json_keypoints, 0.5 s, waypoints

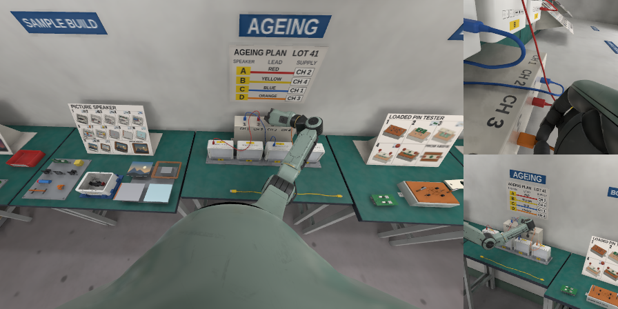R 791 -247 982, 89 0 -45, 5 99 10, 0, tips 21 46 128, 26 63 130, 8 54 76, -13 52 67. Base. Camera 100 0 1575, 58 -1 -81, -2 -100 0
{"arm": {"points": [683.7, -246.8, 1036.3, 790.2, -256.7, 980.9, 791.2, -236.9, 982.9], "thumb": [21.5, 45.5, 128.0], "index": [25.7, 63.1, 130.1], "middle": [8.4, 53.7, 75.9], "ring": [-13.5, 52.2, 66.9]}, "base": [0.0, 0.0, 0.000]}

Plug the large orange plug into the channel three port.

{"arm": {"points": [685.6, -247.1, 1037.7, 791.3, -266.2, 981.0, 793.2, -228.0, 984.8], "thumb": [22.2, 29.4, 128.8], "index": [22.5, 83.9, 130.5], "middle": [7.9, 52.3, 87.0], "ring": [-13.4, 48.2, 79.4]}}
